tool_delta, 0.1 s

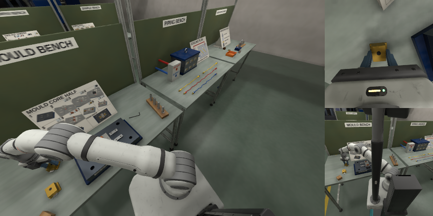R -647 686 190, 1 100 -1, 96 -1 29, 40. Base. Head -29 47. Camera 714, 0 73 68, 100 0 0

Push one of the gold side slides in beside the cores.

R501501487500500500462 B500500500 E500501
